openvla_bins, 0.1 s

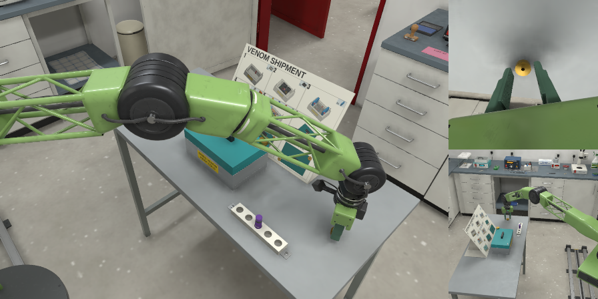R 301 218 937, 1 73 68, 42 -62 66, 40. Base. Camera 818, -1 -73 -68

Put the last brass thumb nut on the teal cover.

128 129 129 128 128 128 98 128 128 128
